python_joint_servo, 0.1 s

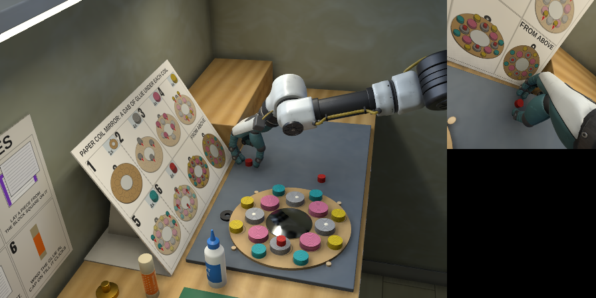R joints 3 42 70 21 -46 38, 414 -608 25, 0 0 -100, 76 -65 0, 30, tips 16 24 124, 23 69 125, 7 69 125, -10 40 66, -21 39 59. Torso joints 435. Base. Camera 553 383 684, -7 -85 -53, -99 12 -7
arm.servo_j([0.056, 0.731, 1.218, 0.359, -0.807, 0.661])
arm.gripper.move(0.030)
arm.move_thumb(0.016, 0.024, 0.124)
arm.move_index(0.023, 0.069, 0.125)
arm.move_middle(0.007, 0.069, 0.125)
arm.move_ring(-0.010, 0.040, 0.066)
arm.move_little(-0.021, 0.039, 0.059)
torso.move(0.435)
base.move(0.000, 0.000, 0.000)

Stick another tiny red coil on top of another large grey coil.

arm.servo_j([0.056, 0.731, 1.218, 0.358, -0.807, 0.661])
arm.gripper.move(0.025)
arm.move_thumb(0.015, 0.027, 0.124)
arm.move_index(0.023, 0.065, 0.125)
arm.move_middle(0.007, 0.064, 0.125)
